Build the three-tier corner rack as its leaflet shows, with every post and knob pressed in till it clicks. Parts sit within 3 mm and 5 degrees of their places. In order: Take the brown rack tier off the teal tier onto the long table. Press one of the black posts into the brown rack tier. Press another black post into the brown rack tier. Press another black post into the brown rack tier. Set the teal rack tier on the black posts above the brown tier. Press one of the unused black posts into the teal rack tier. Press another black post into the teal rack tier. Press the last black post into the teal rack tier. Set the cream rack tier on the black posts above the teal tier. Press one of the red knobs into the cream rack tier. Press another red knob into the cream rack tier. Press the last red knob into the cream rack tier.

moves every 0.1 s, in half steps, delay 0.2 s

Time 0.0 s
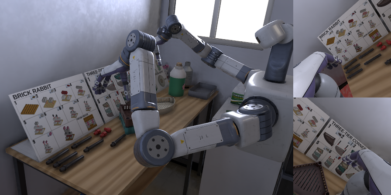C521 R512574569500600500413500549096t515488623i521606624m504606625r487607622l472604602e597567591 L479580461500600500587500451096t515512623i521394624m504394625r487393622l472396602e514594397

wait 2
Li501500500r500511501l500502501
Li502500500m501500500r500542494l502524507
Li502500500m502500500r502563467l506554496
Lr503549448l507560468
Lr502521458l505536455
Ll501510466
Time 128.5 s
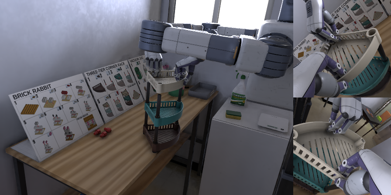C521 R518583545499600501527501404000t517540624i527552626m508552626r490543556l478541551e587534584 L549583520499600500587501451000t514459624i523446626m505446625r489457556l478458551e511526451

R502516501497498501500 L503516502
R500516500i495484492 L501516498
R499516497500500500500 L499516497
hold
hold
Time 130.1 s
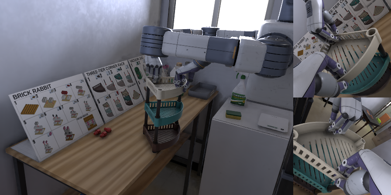C521 R518591545497600498529499404000t516540624i527552625m506552625r490543556l478541551e588539585 L550591520496600497588502453000t514459624i523446626m505446625r489457556l478458551e512530455

Rt501527487i494488495m499488493 L500502500501500498500t502473488i497516494m500512494
Rt500509497i498496499m500496498 Lt500491497i499505498m500504498
Rt500499500i501501500m499501500 Lt500501500i500499500m500499500
Rt499497500i502503500m498503500 Lt500503500i500496500m500497500
Rt499496500i501505500m499505500 Lt500505500i500494500m500495500
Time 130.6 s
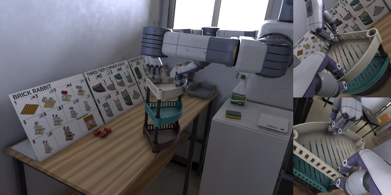C521 R518590545497600498529499404000t517539624i526553626m508553626r490543556l478541551e588539585 L550591520497600498588502453000t514460625i523446626m505445625r489457556l478458551e512531454

Rt499484499i500516499m500515499r500498504l500500503 Lt501517499i500484499m500484500r500502503l501502502
Rt499486500i498514500m499515500r500499504l500499503 Lt501514500i500487499m500485500r501503504l501502503
Rt499492500m499510500r500498507l501498506 L500498500t501509500i500492499m501493500r500502506l501502505
Ri498503500r500499504l501499503 Lt500502500i500499500
R500500500r500500503l500500503 Li501501500
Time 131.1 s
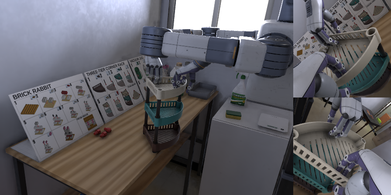C521 R518591545497600498529499404029t515524624i526568625m506568625r490542559l478541554e588539584 L550592520497600498588501453031t515476624i523431626m505429625r490460560l479460554e512531454

Ri499500500r500500502l500500502 Lr500500502l500500502
Rr500499503 L500494500r500500502e500488500
Rr500500502 L500488500r500500502l500500502
Rr500500502l501500501 L500474500r500500502
Rr500500501 L497460501
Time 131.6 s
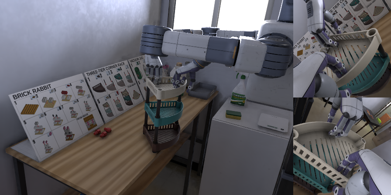C521 R518591545497600498529499404030t515524624i524570625m506570625r490540564l478540558e588539584 L550591520497600498588502453031t515476624i524431625m506430625r490460564l478461558e512530454

L487450499499500502500
Rl500499501 L469448497
L436466492501500503500
L408488488500500504500e482488424
L393498488500500504500e487494425
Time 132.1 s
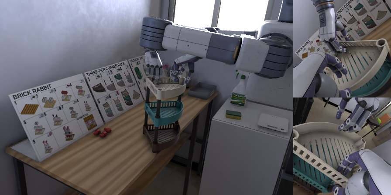C521 R519591545497600498529499404030t515524624i524569625m506570625r490540566l479539560e588539585 L546579520496600498588502453031t515476624i524431625m506430625r490460566l478461559e512524451

L391500489500500504500e490496427
L392500487497500505500
R502498501 L392500487498498506500
R502494501 L392500487500498504500
R500488500 L393500486500500504500
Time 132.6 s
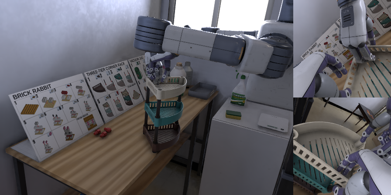C521 R518591545497600498529499404030t515524624i524569625m506570625r490540566l478539560e588539585 L517579516492600496588505453031t515476624i524431625m506430625r490460566l478461559e508522432

R498474499 L393500486498500506500e501500465
R498460499 L393500486e502498468
R504444498502498501500 L392498487500500504500e502500475
R509432494505496503500 L391498489498500506500
R519418481511494509500e511448512 L391500489500498507500
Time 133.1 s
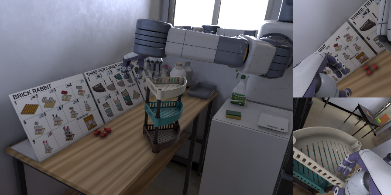C521 R518584545497600498529499404030t515524624i524569625m506570625r490540566l478539560e588536585 L489579513489599495588507453031t515476624i524431625m506430625r490460566l478461559e508523421

R529412469517490514500e517438514 L395504489500498507500
R537406462521486516500e520432510 L402512494498500506500
R539404461521484519500e520430506 L413522506498500506500
R538404463521484519500e516430498 L439538520500500507500
R538404463522486517500e513430491 L467552533499500509500
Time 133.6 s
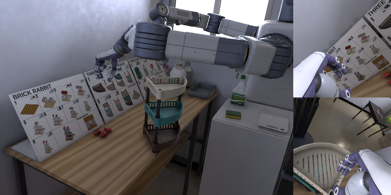C521 R525562539486598511536515408030t515524624i524569625m506570625r490540566l478539560e591523587 L461580510484598493588511453031t515476624i524431625m506430625r490460566l478461559e508525420

R537406462521486516500e510432485 L493558541497500508500
R535406461521486516500e509432479 L512558544498498506500
R536410463521486516500e508434477 L523556541500498504500
R532414466519486515500e511436476 L526556541500500504500
R526434474516490513500 L526556541498500506500
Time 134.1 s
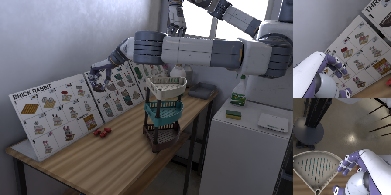C521 R534536529468591527543540419030t515524624i524569625m506570625r490540566l478539560e595504585 L456594519479597491587515454031t515476624i524431625m506430625r490460566l478461559e508532431

R516454482511494509500 L524554540
R507478493505496503500 L520546535500500504500
L518538528
L509522515499500502500
R500500500
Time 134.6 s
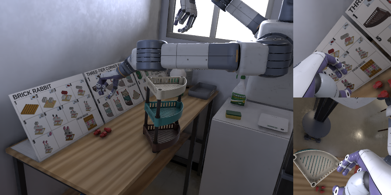C521 R538523524458584534545551427030t515524624i524569625m506570625r490540566l478539560e597493580 L462607529475596490587518454031t515476624i524431625m506430625r490460566l478461559e509540442

hold
hold
hold
hold
Li499498500m500501500
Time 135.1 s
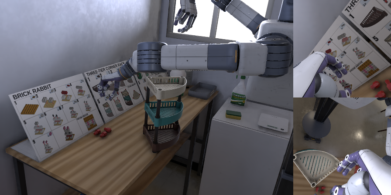C521 R538523524458585533545551427030t515524624i524569625m506570625r490540566l478539560e597493580 L462609530475596490587518454031t515476624i524431625m506430625r490460566l478461559e510542444

Lt500508502i498489502m499508496
L500500500t500521502i496477502m499522478
Lt500529500i495474500m499522463
Lt501527497i495478497m498513461
Li496485496m501505474
hold
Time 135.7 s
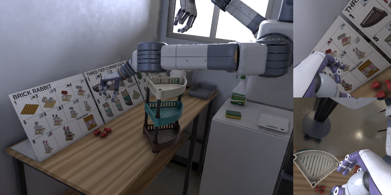C521 R538523524459585533545551427030t515524624i524569625m506570625r490540566l478539560e597493580 L462609530475596490587518454051t514496626i521409628m505452602r490460566l478461559e510542444

Li498497498m501501495
hold
R500504500 L500504500
R500514500e501512498 L500514500i499499500e499508502
R500528500e501528498 L500528500e500524500
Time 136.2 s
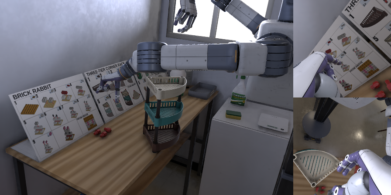C521 R538523524459585533545551427030t515524624i524569625m506570625r490540566l478539560e597493580 L462609530475596490587518454071t515512623i516395624m506456575r490460566l478461559e510542444

R500540500e500540500 L500540500e500540500
R497550501e499546502 L500550500e500546500
R499554502e501550503 L500554500e502550501
R500552500e499548502 L499550502e502550501
R500542500e500542500 L500542500e500544500
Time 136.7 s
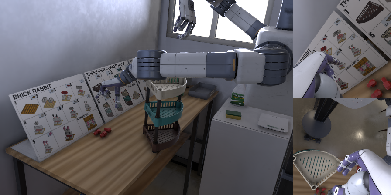C521 R538530524458585533545551427030t515524624i524569625m506570625r490540566l478539560e597501580 L462616530475596490587518454072t515512623i515394624m506457575r490460566l478461559e510549445

R500538500e500540500 L502540501e500540500
R501540498e500540500 L500540500e500540500
R501540498e500540500 L500538500e500538500
R500540500e500542500 L500540500e500540500
R499540502e500542500 L500540500e500540500
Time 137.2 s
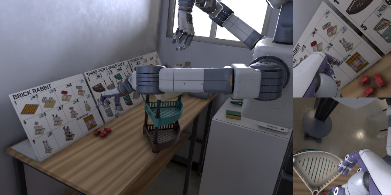C521 R538543524458585533545551427030t515524624i524569625m506570625r490540566l478539560e597512581 L462629530475596490587518454072t515512623i515394624m506457575r490460566l478461559e510561445

R499542502e500542500 L500542500e500542500
R500538500e501538498 L500538500e500540500
R500528500e500534496 L500528500e499534497
R500514500e500522496 L500514500
hold
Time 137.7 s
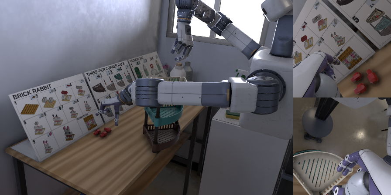C521 R538554524459585533545551427030t515524624i524569625m506570625r490540566l478539560e597523581 L462640530475596490587518454072t515512623i515394624m506457575r490460566l478461559e510572445

hold
hold
hold
R500502500
hold
